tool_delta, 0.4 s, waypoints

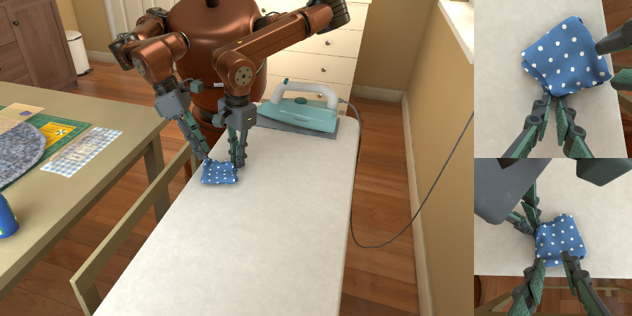R -97 532 779, 42 90 -12, -7 -10 -99, 30. L 1 580 798, 1 100 1, -65 0 76, 12. Camera 1302, 0 59 81, 100 0 0

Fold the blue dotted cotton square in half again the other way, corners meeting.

R500500500500500500500 L500503503500500500495
